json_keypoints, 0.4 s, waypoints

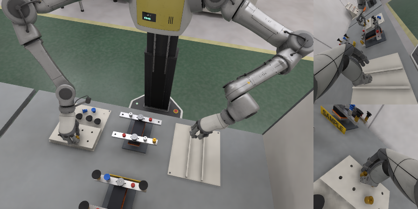R 646 -273 44, 0 0 -100, 98 18 0, 13, tips 16 34 135, 25 64 136, 7 62 136, -11 43 71. L 540 295 134, 0 0 -100, -37 93 0, 40, tips 14 -23 134, 26 -79 135, 7 -79 135, -11 -43 71. Base. Camera 968 138 860, -59 -8 -80, -20 98 5
{"right": {"points": [645.8, -273.2, 163.7, 629.6, -276.2, 43.6, 662.1, -270.4, 43.7], "thumb": [15.7, 33.8, 134.7], "index": [25.4, 63.6, 135.7], "middle": [7.3, 62.4, 136.2], "ring": [-10.6, 43.0, 70.9]}, "left": {"points": [539.8, 294.8, 254.1, 529.0, 322.4, 134.0, 551.3, 267.2, 134.1], "thumb": [14.0, -23.0, 134.0], "index": [26.0, -78.7, 135.4], "middle": [7.1, -78.8, 135.1], "ring": [-11.0, -43.2, 71.3]}, "base": [0.0, 0.0, 0.000]}

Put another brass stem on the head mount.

{"right": {"points": [645.4, -273.3, 164.2, 635.6, -275.2, 44.2, 655.3, -271.6, 44.2], "thumb": [17.2, 46.8, 131.1], "index": [24.7, 58.0, 134.0], "middle": [6.3, 55.2, 133.2], "ring": [-10.6, 43.5, 68.4]}, "left": {"points": [539.7, 295.0, 254.0, 528.9, 322.6, 134.0, 551.2, 267.4, 134.1], "thumb": [14.2, -23.0, 134.0], "index": [26.0, -78.8, 135.4], "ring": [-11.0, -43.2, 71.4]}, "base": [-0.1, 0.0, 0.000]}
